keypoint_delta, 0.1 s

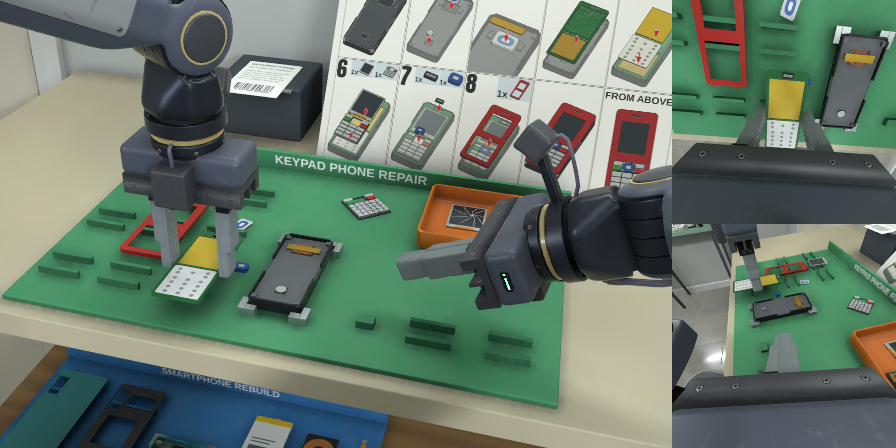R 79 408 596, -80 45 39, 43 0 90, 0. L -122 425 628, 0 100 0, 96 0 -26, 47. Camera 468, 1 52 85, 100 -2 0

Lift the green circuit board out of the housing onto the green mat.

R500500500498500496502500504 L491505498495500503506500500
